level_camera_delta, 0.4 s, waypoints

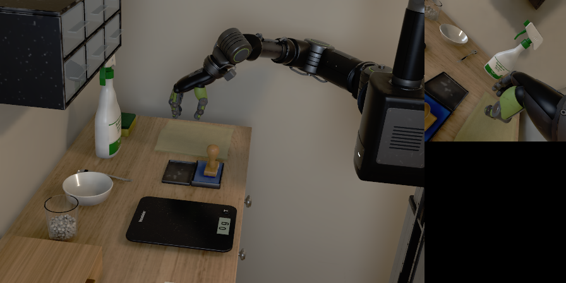R -27 587 1345, 1 100 0, -99 1 12, 36, tips 16 24 113, 25 79 114, 7 75 114, -11 76 112, -28 80 98. Camera 713, 3 44 90, 100 -6 0

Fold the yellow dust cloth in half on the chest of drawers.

R444543586501502500497t500503500i500500500m500499500r500498500l501495500
